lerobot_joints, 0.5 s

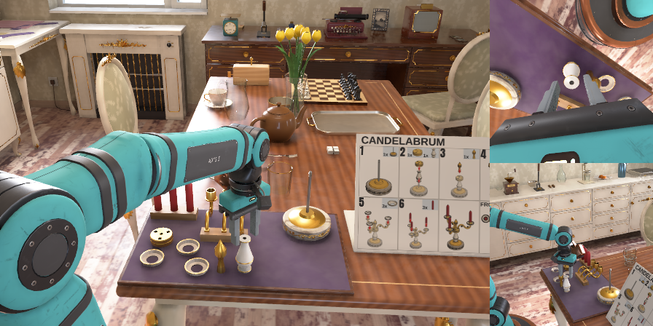R joints 47 -16 124 0 72 -66, 343 -300 112, 0 0 -100, -34 94 0, 46. Camera -440 -2 730, 83 -31 -46, -35 -94 0
{"j1.pos": 46.7, "j2.pos": -16.5, "j3.pos": 124.4, "j4.pos": 0.1, "j5.pos": 72.0, "j6.pos": -66.5, "grip.pos": 42}

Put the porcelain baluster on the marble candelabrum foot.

{"j1.pos": 46.6, "j2.pos": -16.1, "j3.pos": 125.9, "j4.pos": 0.1, "j5.pos": 70.2, "j6.pos": -66.4, "grip.pos": 42}
